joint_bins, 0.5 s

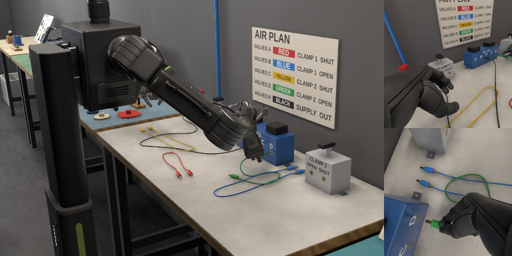R joints 41 37 -67 97 37 -73 171, 532 -125 54, 50 58 -65, -10 -70 -70, 0, tips 12 31 105, 19 35 103, 6 48 108, -9 35 50, -18 34 46. L joints 101 105 -135 107 154 -30 -56, 362 380 151, 4 -59 -81, -97 17 -17, 24, tips 13 -21 104, 20 -58 105, 6 -58 105, -8 -34 55, -18 -33 50. Torso joints 860. Base. Camera -376 -1428 688, 42 85 -32, 89 -46 -5

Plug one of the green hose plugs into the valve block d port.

129 120 135 115 128 128 119 0 128 130 127 127 127 128 128 128 128 128 128 128 128 128 128 128 128 129 128 128 128 129 77 128 128 128 128 128 128 128 128 128 128 128 128 128 128 128 128 128 128 128
